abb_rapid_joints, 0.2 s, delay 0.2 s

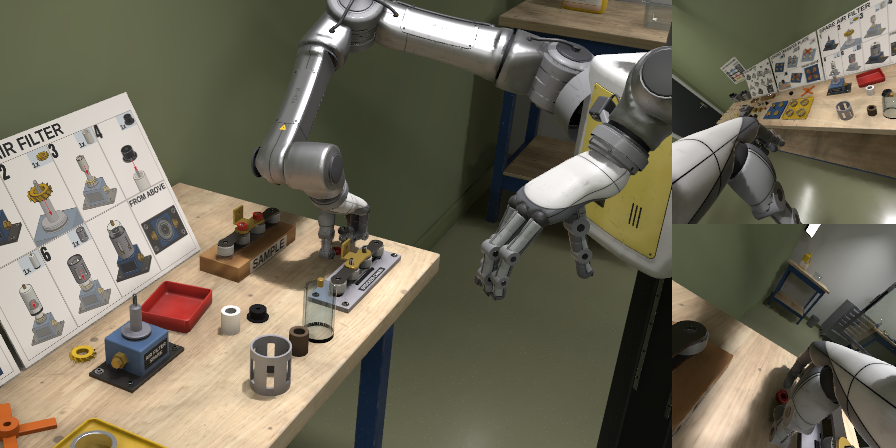R joints 94 55 -115 96 -68 90 13, 482 -271 4, 0 0 -100, -82 -58 0, 16, tips 16 28 122, 18 73 123, 6 47 80, -10 44 71. L joints 56 87 -18 123 -95 92 -131, 479 305 276, 0 0 -100, -100 0 0, 104, tips 9 10 133, 25 -112 135, 6 -113 135, -11 -113 131. Torso joints 707. Base. Camera 1016 1026 745, -34 -83 -44, -94 35 6
T_ROB_R: MoveAbsJ [94.2,55.1,-114.7,95.9,-67.8,89.8,13.0], vmax, fine, tool0;
T_ROB_R: g_MoveTo 15.6;
T_ROB_R: Set_thumb [16.0,28.2,122.1];
T_ROB_R: Set_index [17.6,73.2,123.3];
T_ROB_R: Set_middle [6.5,46.7,80.1];
T_ROB_R: Set_ring [-10.5,43.6,71.4];
T_ROB_L: MoveAbsJ [56.5,87.2,-18.4,122.7,-94.9,92.3,-130.7], vmax, fine, tool0;
T_ROB_L: g_MoveTo 103.7;
T_ROB_L: Set_thumb [8.8,9.9,133.1];
T_ROB_L: Set_index [24.9,-112.5,134.8];
T_ROB_L: Set_middle [6.5,-112.6,135.3];
T_ROB_L: Set_ring [-11.4,-113.2,131.3];
Set_torso [706.5];
Set_base [0.0,0.0,0.0];

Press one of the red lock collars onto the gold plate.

T_ROB_R: MoveAbsJ [94.1,55.1,-114.7,95.8,-67.8,89.6,12.9], vmax, fine, tool0;
T_ROB_R: g_MoveTo 6.6;
T_ROB_R: Set_thumb [17.4,35.4,122.2];
T_ROB_R: Set_index [18.6,68.2,123.3];
T_ROB_R: Set_middle [6.5,46.8,80.3];
T_ROB_R: Set_ring [-10.5,43.7,71.4];
T_ROB_L: MoveAbsJ [56.5,87.1,-18.4,122.6,-95.0,92.4,-130.7], vmax, fine, tool0;
